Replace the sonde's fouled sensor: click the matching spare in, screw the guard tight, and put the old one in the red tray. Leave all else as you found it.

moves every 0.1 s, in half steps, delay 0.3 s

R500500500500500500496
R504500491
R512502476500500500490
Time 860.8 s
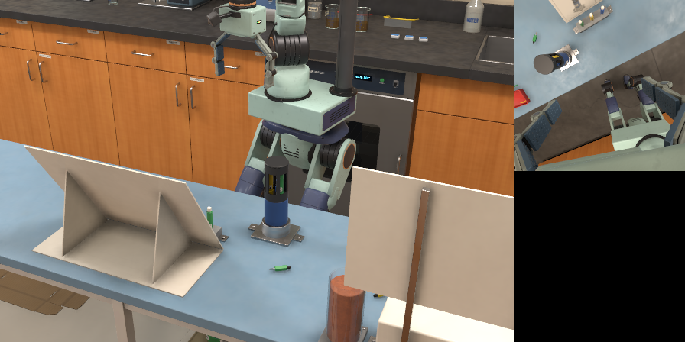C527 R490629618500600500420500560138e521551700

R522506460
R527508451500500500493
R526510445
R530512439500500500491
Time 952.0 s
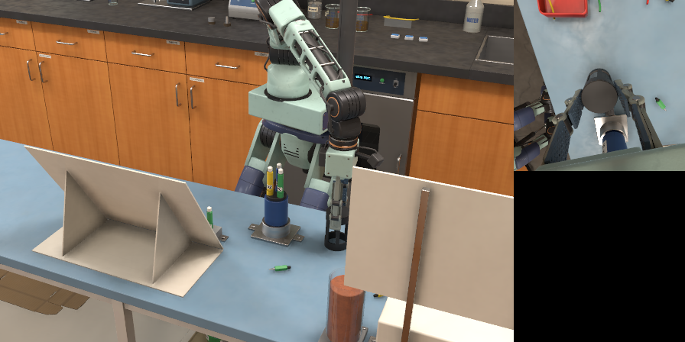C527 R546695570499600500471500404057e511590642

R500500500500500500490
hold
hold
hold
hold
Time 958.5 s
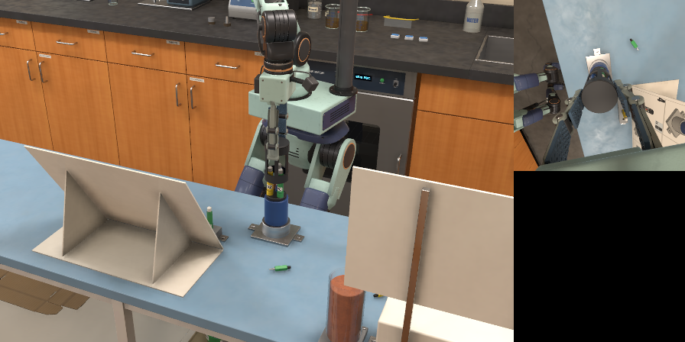C527 R510656582499600500471500404056e497568667

R500512498
R500512500
R500510500
R498510500
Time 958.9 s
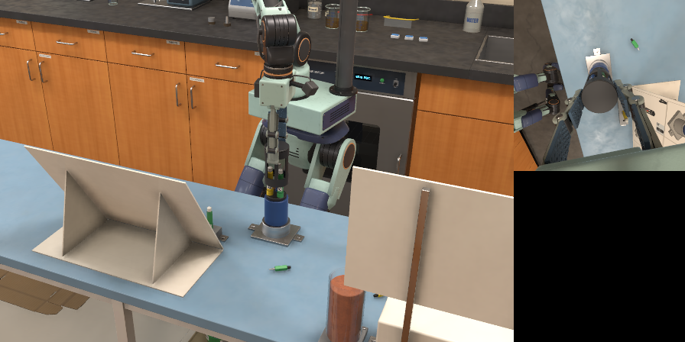C527 R510658582499600500471500404056e497569667

R500510500
R500510502
R500508502
hold
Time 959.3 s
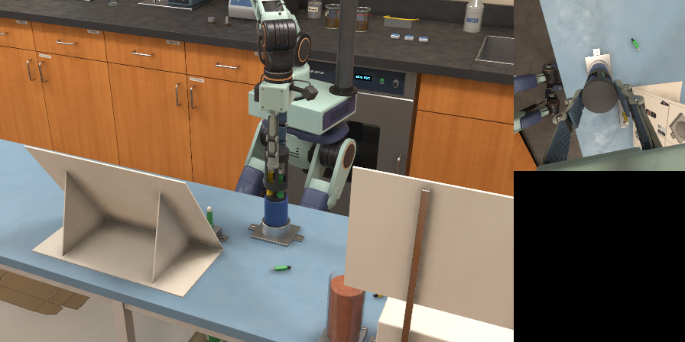C527 R510661582499600500471500404056e497570666

hold
hold
R500500500
R500502500
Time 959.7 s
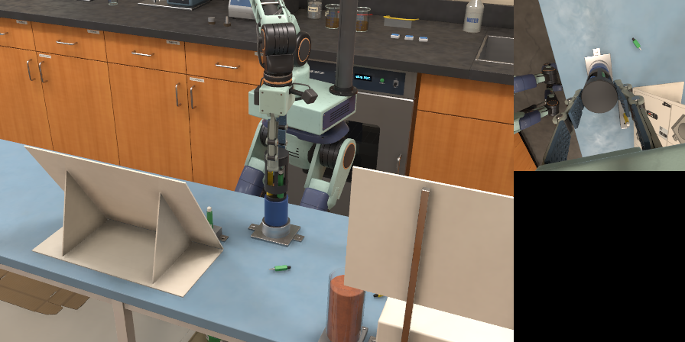C527 R510663582499600500471500404056e496570666

R500504500
R500506498
R500508498
R500508500
R500508500
R500506500
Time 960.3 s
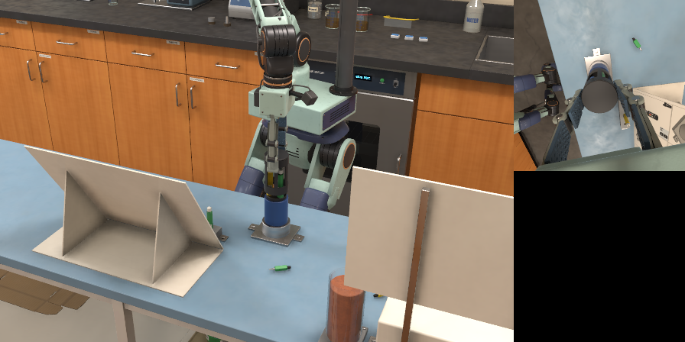C527 R510663582499600500471500404056e496570665

R502506500
R500508500
R500508500
R500508500
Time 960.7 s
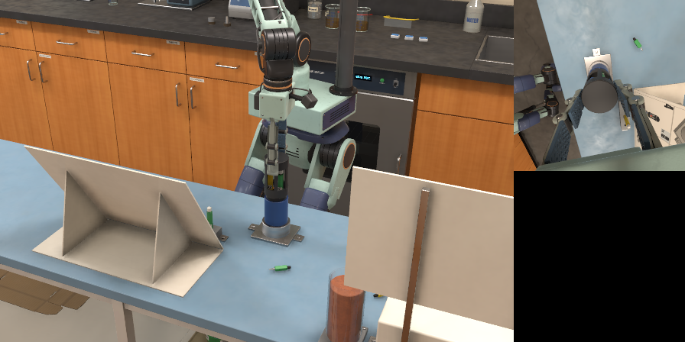C527 R510665582499600500471500404056e496570665

R500506498
R500500500
hold
hold
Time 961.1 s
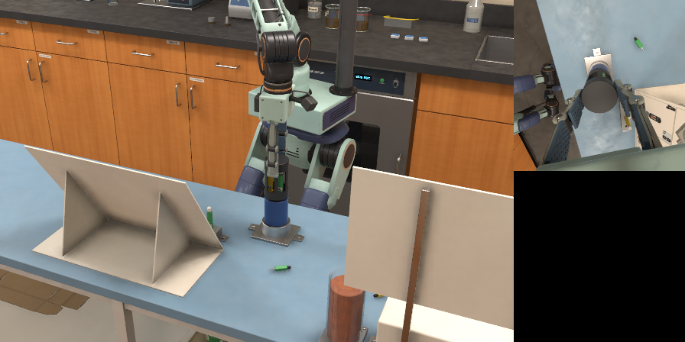C527 R510667582499600501471500404056e496571664

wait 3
R500500498498506500500
R500502498498528500500
R500504498498548500500
R500504498498558500500
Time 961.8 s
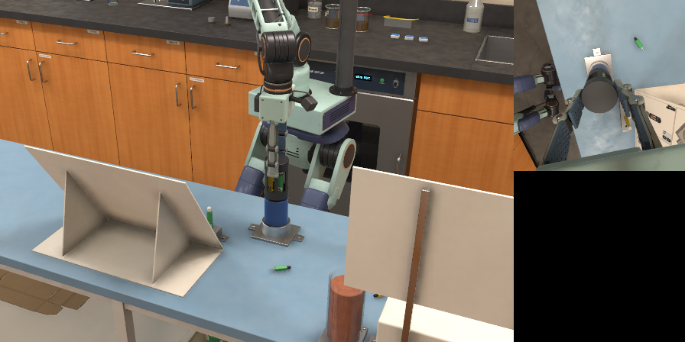C527 R510667582499600501471500404056e496571665

R500504498500566500500
R500506498500570500500
R500506498500574500500
R500504498500578500500
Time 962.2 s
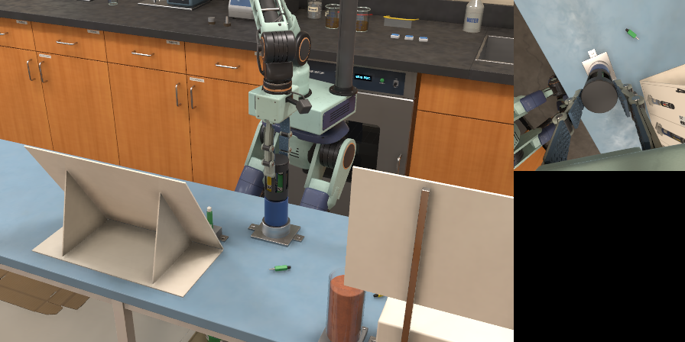C527 R510667582500600501443500418056e498570665

R500506498500580500500
R500506498500584500500
R500504498500586500500
R500506498500588500500
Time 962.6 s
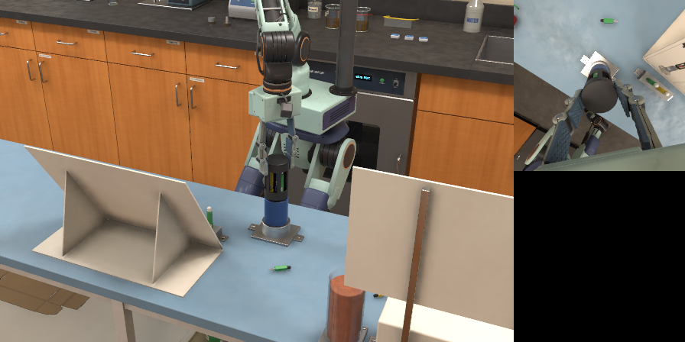C527 R510667582500600501408500460056e502569665

R500506498500588500500
R502506499500588500500
R502506499500590500500
R502504499500590500500
